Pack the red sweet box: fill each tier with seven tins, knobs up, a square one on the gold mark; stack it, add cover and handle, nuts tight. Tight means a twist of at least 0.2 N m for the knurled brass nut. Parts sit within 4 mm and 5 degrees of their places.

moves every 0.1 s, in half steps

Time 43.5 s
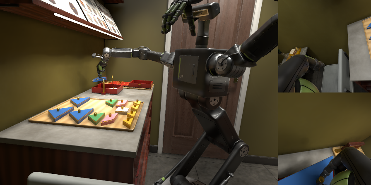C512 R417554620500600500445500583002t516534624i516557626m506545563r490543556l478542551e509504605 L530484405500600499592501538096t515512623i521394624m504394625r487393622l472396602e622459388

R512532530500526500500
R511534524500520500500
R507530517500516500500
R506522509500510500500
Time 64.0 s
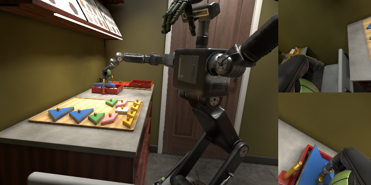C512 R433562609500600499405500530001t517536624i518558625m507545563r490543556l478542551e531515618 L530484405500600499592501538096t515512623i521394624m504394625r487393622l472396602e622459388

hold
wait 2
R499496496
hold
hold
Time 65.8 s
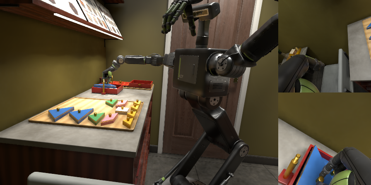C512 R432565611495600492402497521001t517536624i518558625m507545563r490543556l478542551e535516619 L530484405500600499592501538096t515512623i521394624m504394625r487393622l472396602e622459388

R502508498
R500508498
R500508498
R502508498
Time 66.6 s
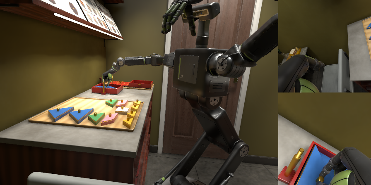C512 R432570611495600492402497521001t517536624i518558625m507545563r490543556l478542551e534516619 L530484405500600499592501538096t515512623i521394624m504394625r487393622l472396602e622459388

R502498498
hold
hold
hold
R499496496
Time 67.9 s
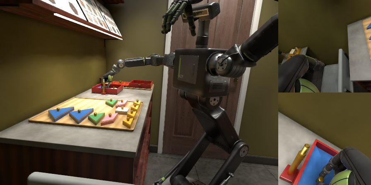C512 R432574610494599491402496521001t517536624i518558625m507545563r490543556l478542551e534516619 L530484405500600499592501538096t515512623i521394624m504394625r487393622l472396602e622459388

R502504498
R502502498
R500502498
R500500500
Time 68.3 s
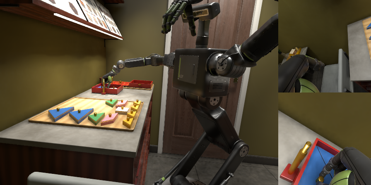C512 R432575610494599491402496521001t517536624i518558625m507545563r490543556l478542551e534516619 L530484405500600499592501538096t515512623i521394624m504394625r487393622l472396602e622459388

hold
R502498498
R502500498
R500500498
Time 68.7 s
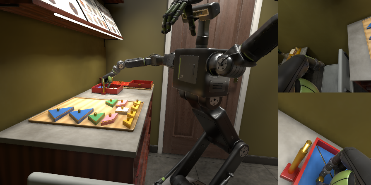C512 R432576610494599491402496521001t517536624i518558625m507545563r490543556l478542551e534516619 L530484405500600499592501538096t515512623i521394624m504394625r487393622l472396602e622459388

R500500498
hold
R502500498
hold
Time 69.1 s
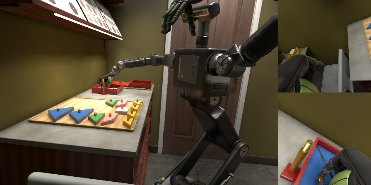C512 R432576610494599491402496521001t517536624i518558625m507545563r490543556l478542551e534516618 L530484405500600499592501538096t515512623i521394624m504394625r487393622l472396602e622459388

hold
R502500500t502516494i501482492
Rt501505498i500495498
Rt500499500i500501500
Rt500497500i501503500
Rt500497500i501503500
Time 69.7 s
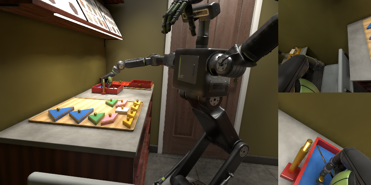C512 R432576610494599491402496521005t517533624i518561625m507545563r490543556l478542551e534516619 L530484405500600499592501538096t515512623i521394624m504394625r487393622l472396602e622459388

R500498498
hold
Rt499499500i498500500m500499505r500498504l500499504
Ri498500500m500500506l500499503
Ri498500500m500500506r500498507l501498506
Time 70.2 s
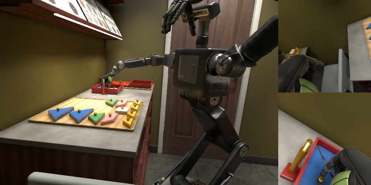C512 R432576610494599491402496521007t516532624i517562625m507544567r490541559l478541553e534516618 L530484405500600499592501538096t515512623i521394624m504394625r487393622l472396602e622459388

Rt499499501m499501504r500500504l500499503
R500496498500500498500t499495501i499504500r500500503
R500488498499500496500m500500502r500500502l500500502
R502476498499498494500m500500502r500500502
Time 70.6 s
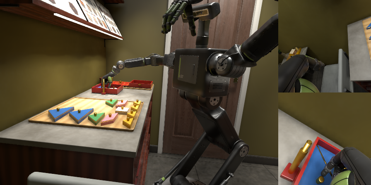C512 R432576610496599490402498521012t515528625i516565625m506545571r490541563l478539557e533516618 L530484406500600499592501538096t515512623i521394624m504394625r487393622l472396602e622459388

R508460497r500499503l501500503
R519448490502494498500m500499501r500500502
R539446481504486497500m500499501r500499501
R557452469504478499500
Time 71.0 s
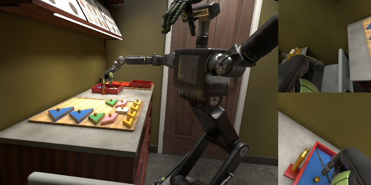C512 R436566608499600491401500515014t515527625i515566626m506544573r490540566l479539559e537516619 L530484405500600499592500538096t515512623i521394624m504394625r487393622l472396602e622459388

R574468460506472499500m500499501
R581486453508468499500e565518510
R578496449508466499500e562518507
R571498446506466499500e551514503
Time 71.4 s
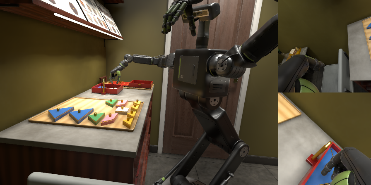C512 R453562599500600497400500493013t515527625i515566626m506544574r490540566l479539560e550520622 L530484405500600499592500538096t515512623i521394624m504394625r487393622l472396602e622459388

R563498444506464501500e545508502
R559500442506464501500e539508501
R552500442506466501500e528508499
R546498441506466501500e520504498
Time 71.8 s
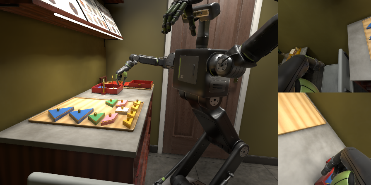C512 R464562589499600501404499471013t515527625i515566626m506544574r490540566l479539560e559521622 L530484405500600499592501538096t515512623i521394624m504394625r487393622l472396602e622459388

R537498438506464501500e510500500
R531500435507466503500e502500500
R524500433507466503500e492500501
R518498434505466503500
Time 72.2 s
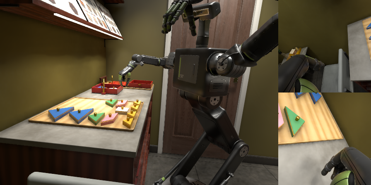C512 R473562574495600507417500445013t515527625i515566626m506544574r490540566l479539560e560521622 L530484405500600499592501538096t515512623i521394624m504394625r487393622l472396602e622459388

R512500433505466503500
R504498432505466505500
R497500429505466505500
R493500428505466505500
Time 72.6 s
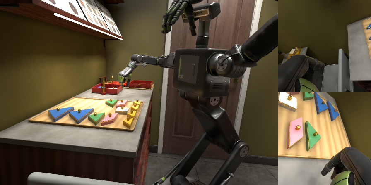C512 R474562560490599509433500425013t515527625i515566626m506544574r490540566l479539560e552519622 L530484405500600499592501538096t515512623i521394624m504394625r487393622l472396602e622459388

R487500427503466506500
R480498424503466506500
R474500423503466508500
R467500421503466508500
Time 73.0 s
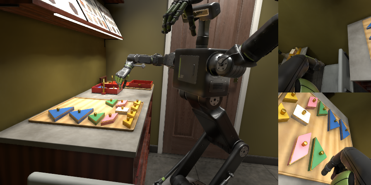C512 R470562544483598509455500411013t515527625i515566626m506544574r490540566l479539560e536515619 L530484405500600499592501538096t515512623i521394624m504394625r487393622l472396602e622459388

R459498420501466508500
R455498421501468508500
R459508430501472506500
R465518443501478504500
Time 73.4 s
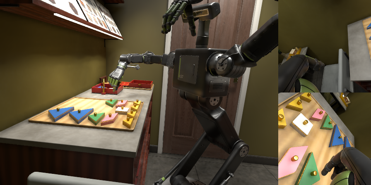C512 R461563527477597506477500403013t515527625i515566626m506544574r490540566l479539560e517512611 L530484405500600499592501538096t515512623i521394624m504394625r487393622l472396602e622459388

R477526464501486504500e460492473
R488528480499492504500e479494484
R494520491498496502500
R497514496
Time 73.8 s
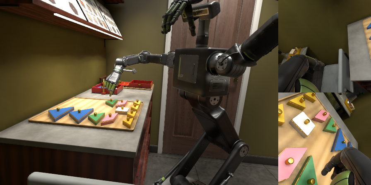C512 R457569522475597504484500401013t515527625i515566626m506544574r490540566l479539560e510511607 L530484405500600499592500538096t515512623i521394624m504394625r487393622l472396602e622459388

R500504498
hold
hold
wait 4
R502500502
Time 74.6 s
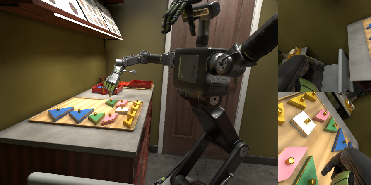C512 R457570522475597504485500401013t515527625i515566626m506544574r490540566l479539560e510511606 L530484405500600499592501538096t515512623i521394624m504394625r487393622l472396602e622459388

hold
R500498500500498500500
hold
R500500500
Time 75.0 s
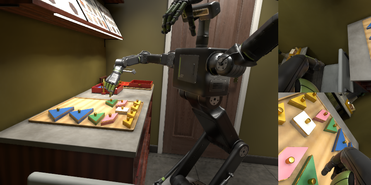C512 R456570522475597503485500401013t515527625i515566626m506544574r490540566l479539560e510511607 L530484405500600499592501538096t515512623i521394624m504394625r487393622l472396602e622459388

R502506500
R500512500
R500518500
R500520500
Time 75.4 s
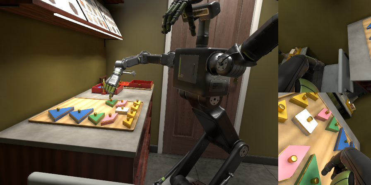C512 R456573522475597503485500401013t515527625i515566626m506544574r490540566l479539560e510512606 L530484405500600499592501538096t515512623i521394624m504394625r487393622l472396602e622459388

R500520500
R502516500
R502512500
R502506498
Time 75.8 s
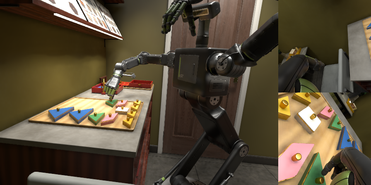C512 R456577522475597503485500401013t515527625i515566626m506544574r490540566l479539560e509513606 L530484405500600499592501538096t515512623i521394624m504394625r487393622l472396602e622459388

hold
R500498500
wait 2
Rt500507500i500495500
hold
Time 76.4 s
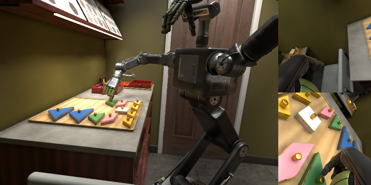C512 R456577522475597503485500401009t515529625i515564626m506543574r490540566l479539560e509513606 L530484405500600499592501538096t515512623i521394624m504394625r487393622l472396602e622459388

Ri500495500
Rt500506500i501494500
Rt500506500i501495500
Rt500502500i501494500
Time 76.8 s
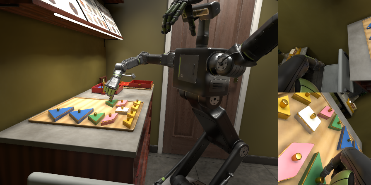C512 R456577522475597503485500401002t515534626i516560626m506543574r490540566l479539560e509513606 L530484405500600499592501538096t515512623i521394624m504394625r487393622l472396602e622459388

Rt500507498i500494498
Rt501514495i502487495m500500497r500501498l500500498
Rt502522491i503481491r500500497
Ri503480491m500500497l501500497
Rt502521492i504479492m500500497r500500497
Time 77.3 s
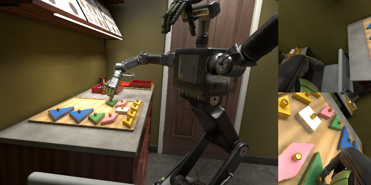C512 R456577522475597503485500401000t515536624i516558625m506544571r490540563l479539557e509513606 L530484405500600499592500538096t515512623i521394624m504394625r487393622l472396602e622459388

Rm500500497r500500497l501500498
Rm500500497r500500497l500500498
Ri497480491m500500497r500500497l500500498
R502500500i496490495m500500497l500500498
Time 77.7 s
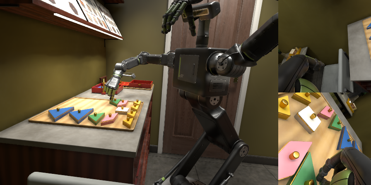C512 R456577522475597503485500401000t513546621i523547623m506544567r491540560l479540555e509513606 L530484405500600499592501538096t515512623i521394624m504394625r487393622l472396602e622459388

Rm500500497r500501497l500501498
Rt503494504i495505503m500500508r500500507l500499505
Rl500499506
Rt507496504i499503503
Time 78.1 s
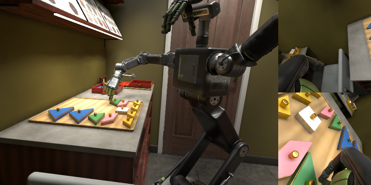C512 R456577522475597503485500401000t508546622i517549624m506543570r491540562l479539556e509513606 L530484405500600499592501538096t515512623i521394624m504394625r487393622l472396602e622459388

Rt507502500i500498499m500500502r499501501
Rt508511496i502489495m500500497r500500498l500501498
Rt509516494i503484493r500500498l501500498
R500496502t508509496i501491496m500500498
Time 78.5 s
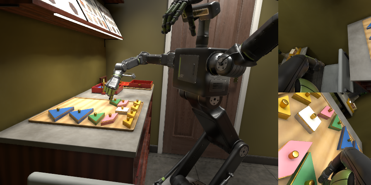C512 R456577522475597503485500401000t508547622i518546623m506544572r490540564l479539558e509513606 L530484405500600499592501538096t515512623i521394624m504394625r487393622l472396602e622459388

R502492502t507494501i499507501m500500501r500500501l500500501
R503488504t506482502i497520502m500500503r500500502
R505488505t506481503i497521502l500500502
R509488506t506484503
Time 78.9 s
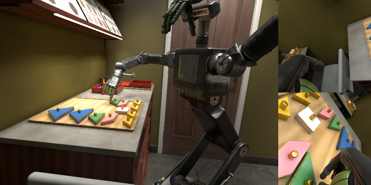C512 R457575523475597503485500401004t513534624i515561625m506544574r490540566l479539559e510512607 L530484405500600499592500538096t515512623i521394624m504394625r487393622l472396602e622459388

R514492508t502493501l500500501
R514494508i500502500
R516494509
R516496507
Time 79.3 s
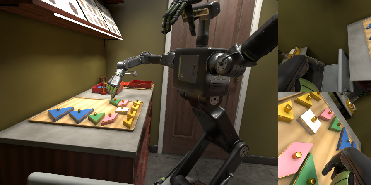C512 R459574524475597503485500401014t515527625i515567625m506544574r490540566l479539560e513513609 L530484405500600499592500538096t515512623i521394624m504394625r487393622l472396602e622459388

R516500507
R513506506
R511512502
R506512501
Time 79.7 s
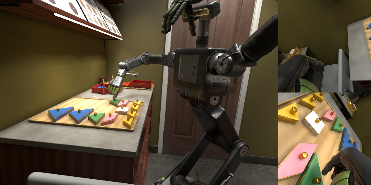C512 R462575526475597503485500401014t515527625i515567625m506544574r490540566l479539560e515513610 L530484405500600499592501538096t515512623i521394624m504394625r487393622l472396602e622459388

R504510499
R502508500
R502506500
R500502500
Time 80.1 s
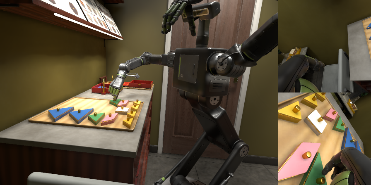C512 R463577526475597503485500401014t515527625i515567625m506544574r490540566l479539560e515513610 L530484405500600499592501538096t515512623i521394624m504394625r487393622l472396602e622459388

hold
hold
Rt500505500i500497500
Rt500506500i500496500
Rt500506500i500496500
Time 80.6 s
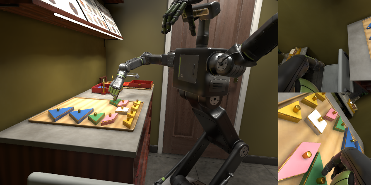C512 R462577526475597503485500401009t515530625i515565625m506544574r490540566l479539560e515513610 L530484405500600499592501538096t515512623i521394624m504394625r487393622l472396602e622459388

Rt500505500i500495500
Rt500505500i500495500
Rt500505500i501495500
Rt500501500
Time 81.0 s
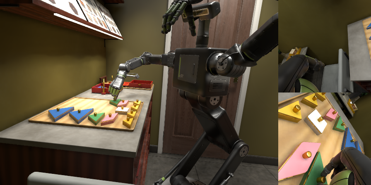C512 R462577526475597503485500401002t515535625i516561626m506544574r490540566l479539560e515513610 L530484405500600499592501538096t515512623i521394624m504394625r487393622l472396602e622459388

Rt501505498i501495498l500500499
Rt501510496i501491497m500500497r500500498l500500497
Rt502514495i502488496r500500497l501500497
Rt501514495m500500497
Rt501513496i502488496m500500497r500500497l501501497
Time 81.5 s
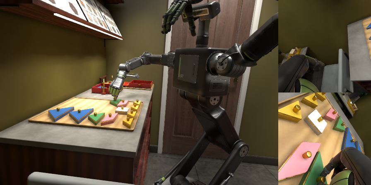C512 R462577526475597503485500401001t515536624i516560625m507544571r491540563l479539557e515513610 L530484405500600499592501538096t515512623i521394624m504394625r487393622l472396602e622459388

Rm500500497r500500497
Rm500500497
Rm500500497r500500497l500500498
hold
Rm500500497r500501497l500500498
hold
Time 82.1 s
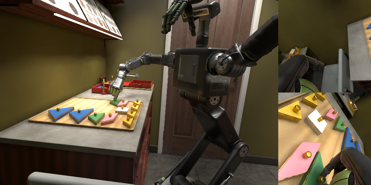C512 R462577526475597503485500401001t515536624i516559625m507544566r491540558l479540553e515513610 L530484405500600499592501538096t515512623i521394624m504394625r487393622l472396602e622459388

Rm500500497l500501498
Rm500501498r499501499
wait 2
R502488500500502502500m500500499r500501499l500501500
R502474500
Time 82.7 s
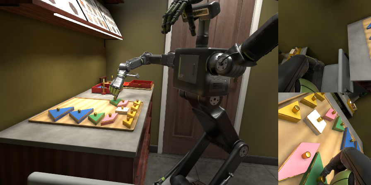C512 R462577526474597504485500401001t515536624i516560625m507545563r490541557l479541551e515513610 L530484405500600499592500538096t515512623i521394624m504394625r487393622l472396602e622459388

R500458500
R496446503
R482436511500508500500
R464432523502516500500
